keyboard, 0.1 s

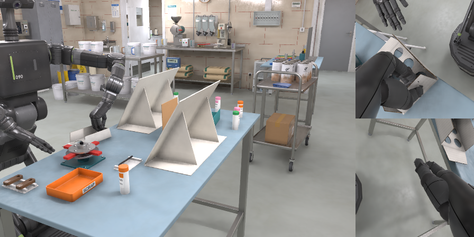R -655 548 1240, -8 100 -3, 93 9 36, 29, tips 55 104 74, 26 143 97, 5 153 102, -17 142 101, -40 124 84. L -368 491 1404, 10 99 8, 78 -13 61, 0, tips 17 -42 123, 22 -54 126, 6 -50 125, -12 -47 121, -28 -49 109. Base. Camera 1380, 0 30 95, 100 1 0

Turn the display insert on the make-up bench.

R> x1 L> d3 s2 e4
